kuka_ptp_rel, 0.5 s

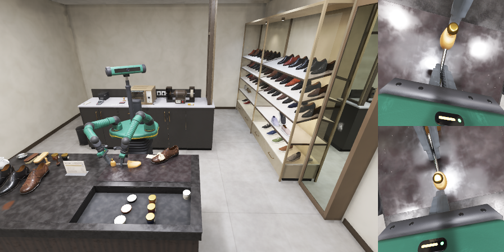R joints 35 80 86 77 -65 75 -51, 589 -82 984, 0 33 -94, 100 0 0, 0. L joints 0 50 15 73 7 55 -84, 594 37 974, 0 -29 -96, -100 0 1, 8. Torso joints 687. Base. Camera 2011 717 2045, -90 -3 -43, -3 100 0

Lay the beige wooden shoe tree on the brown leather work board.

R: PTP_REL {A1 1.83, A2 -0.12, A3 -0.12, A4 0.51, A5 0.44, A6 0.19, A7 -1.41}
R: GRIP(0.2)
L: PTP_REL {A1 -0.42, A2 0.20, A3 -0.02, A4 -0.42, A5 -0.05, A6 0.10, A7 0.39}
L: GRIP(0.0)
